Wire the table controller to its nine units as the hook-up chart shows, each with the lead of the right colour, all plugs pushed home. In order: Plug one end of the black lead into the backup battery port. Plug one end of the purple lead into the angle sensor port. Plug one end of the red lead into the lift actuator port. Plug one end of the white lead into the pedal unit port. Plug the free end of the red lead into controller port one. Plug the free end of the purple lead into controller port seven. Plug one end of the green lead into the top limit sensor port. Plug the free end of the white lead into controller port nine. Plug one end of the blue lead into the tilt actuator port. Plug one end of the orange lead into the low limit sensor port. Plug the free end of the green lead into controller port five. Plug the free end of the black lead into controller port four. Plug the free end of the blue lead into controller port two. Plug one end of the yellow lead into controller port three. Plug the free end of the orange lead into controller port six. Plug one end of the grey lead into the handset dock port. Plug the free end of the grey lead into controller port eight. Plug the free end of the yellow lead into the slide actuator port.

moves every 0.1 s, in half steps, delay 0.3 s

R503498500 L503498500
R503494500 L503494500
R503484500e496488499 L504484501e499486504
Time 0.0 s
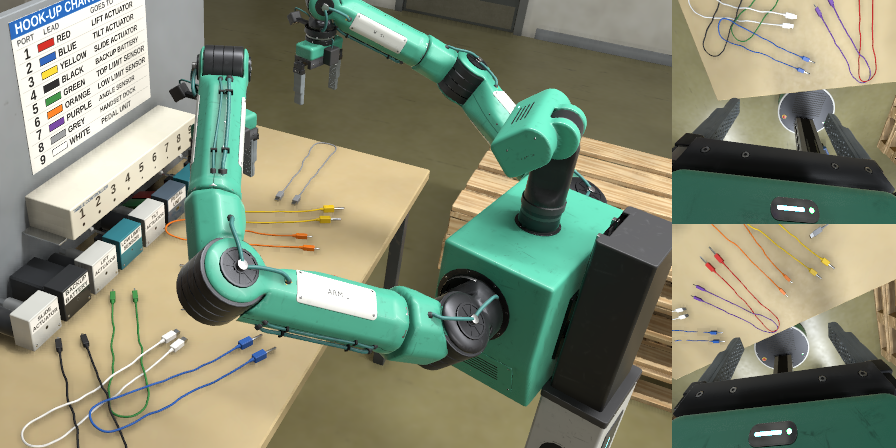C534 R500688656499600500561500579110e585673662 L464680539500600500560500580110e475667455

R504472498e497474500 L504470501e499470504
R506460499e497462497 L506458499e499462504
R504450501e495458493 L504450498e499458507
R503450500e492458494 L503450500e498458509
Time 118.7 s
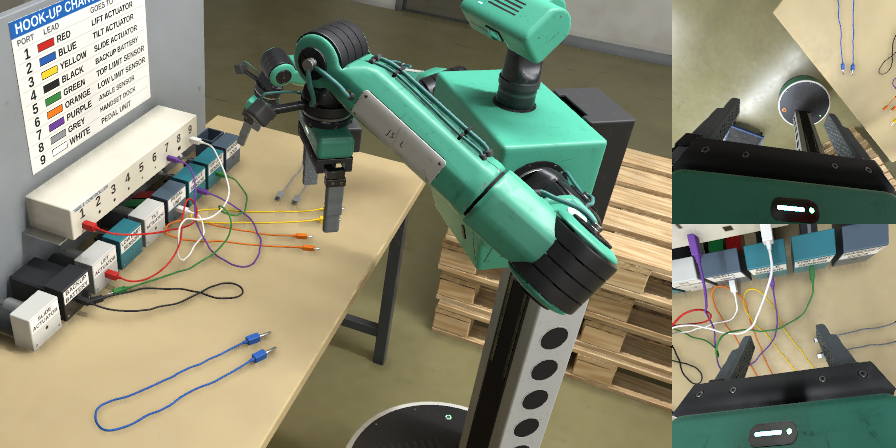C534 R462739690468594510531500595080e556711731 L505646475500600500473500596110e577633433

R495518405498482493500e425476488
R485514421497484495500e431508474
R479512428498486496500
R474514422498486496500
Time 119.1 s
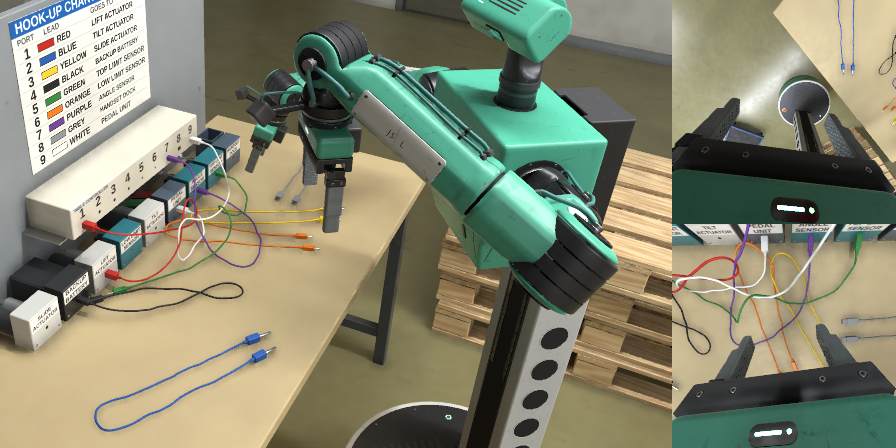C534 R464744669471595506518500598080e548709730 L504646474500600500473500596110e577632433

R466516403498482496500
R459520389499478494500
R457520382499476494500
R457522382499478494500
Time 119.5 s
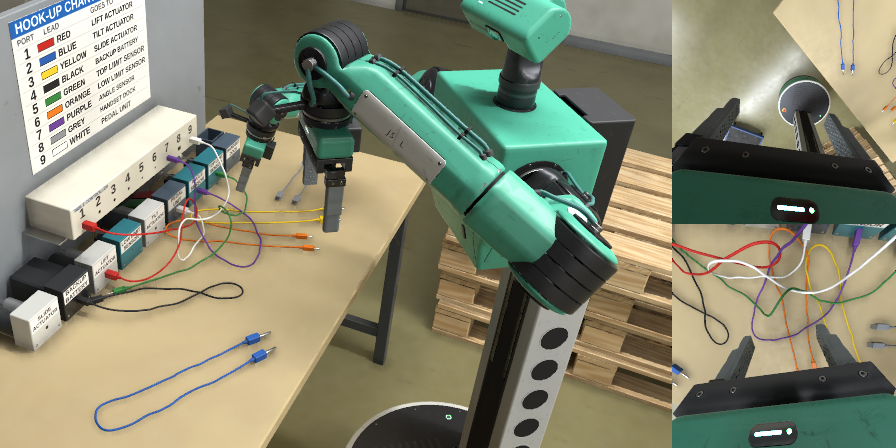C534 R458748648475597501505500600080e528721717 L505646475500600500473500596110e577632433

R456524386499478494500
R451532395499478494500
R443546409501478496500
R440560425501478496500
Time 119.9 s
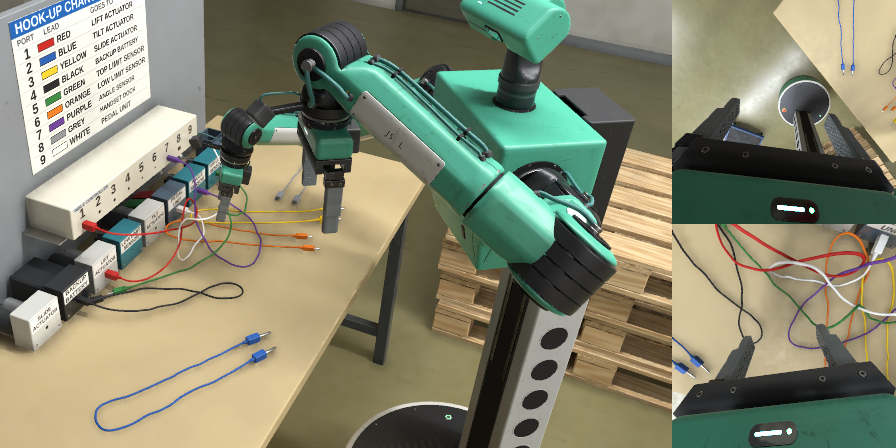C534 R447753622480598497487500599080e511732694 L504646474500600500473500596110e578632433

R443566443501482496500
R455560460500486497500
R474540468498492499500
R489518478
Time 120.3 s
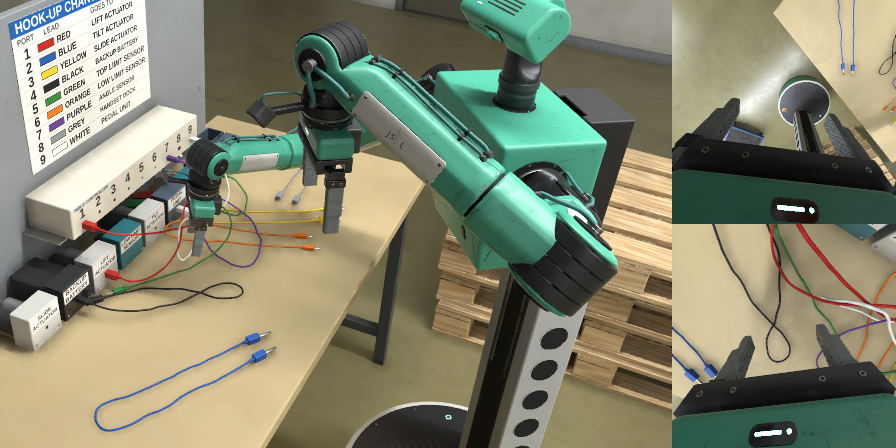C534 R435764606485599496473500596080e503734679 L505646474500600500473500596110e578632433

R499506492
hold
R502500504500500500500
R500500503
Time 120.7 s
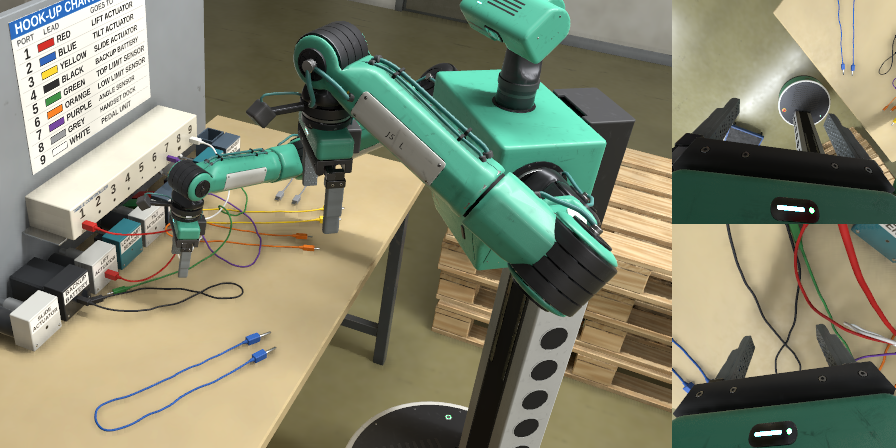C534 R430771599487599495468500595080e499736670 L505646474500600500473500596110e578632433

hold
Re493490505
Re483470517
Re476452527
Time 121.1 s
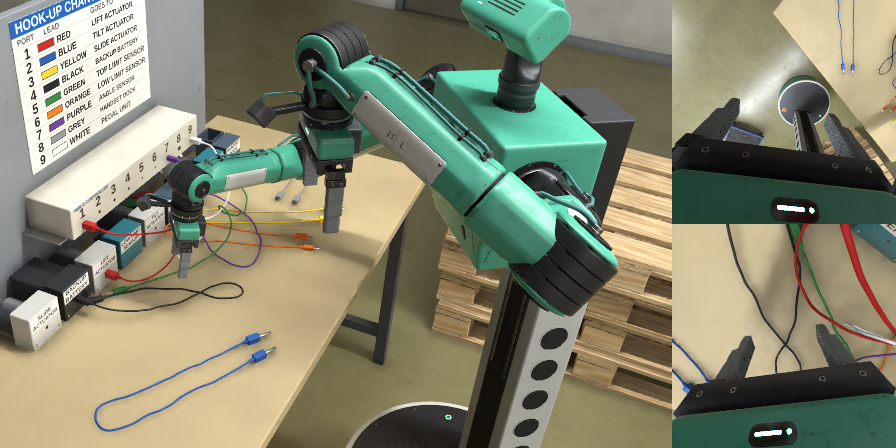C534 R430772599487599495468500595080e499736669 L505646474500600500473500596110e578633433

Re473446527
Re474446523
Re476444519
Re476442517
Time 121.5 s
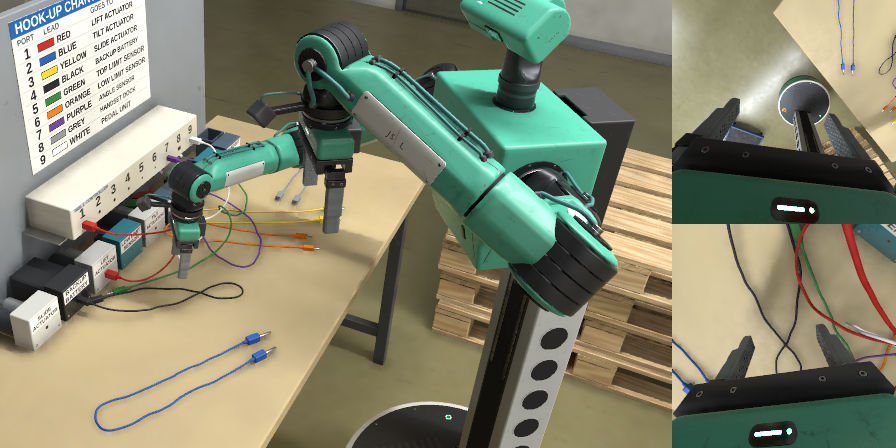C534 R430772599486599495468500595080e496730673 L505646474500600500473500596110e578632433

R503498503e477446512
Re480450509
hold
hold
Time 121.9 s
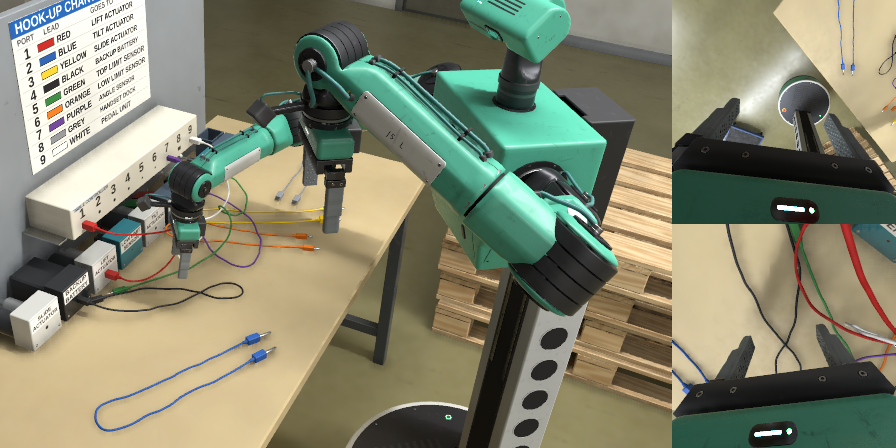C534 R430772599486599495468500595080e490714679 L505646474500600500473500596110e578633433

R502498501
hold
hold
R503516503500500500506
R502536504
